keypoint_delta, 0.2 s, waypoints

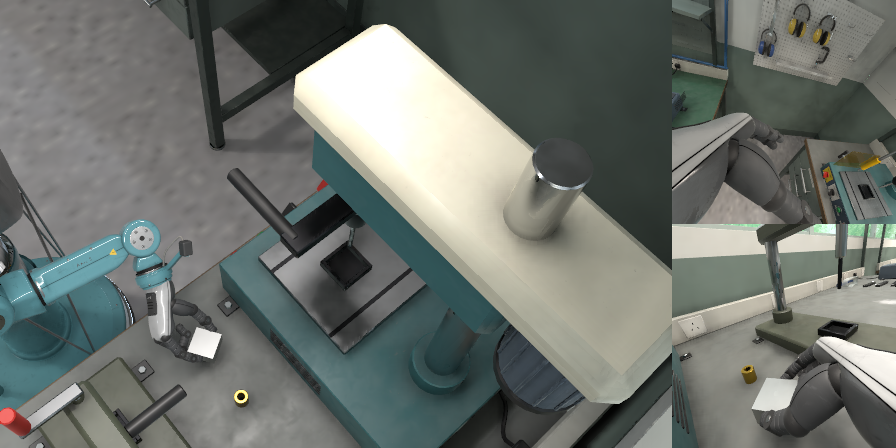R -156 1323 441, 72 65 -26, -34 0 -94, 27, tips 15 17 124, 15 74 125, 6 44 68. L -360 783 1014, 49 55 -68, -61 -34 -72, 96, tips 15 12 123, 21 -106 124, 4 -106 125. Camera 1379, 6 88 46, 100 -6 0

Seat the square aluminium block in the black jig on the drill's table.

R505452496496500500511500527t502527494i504474493m500500497 L500500500
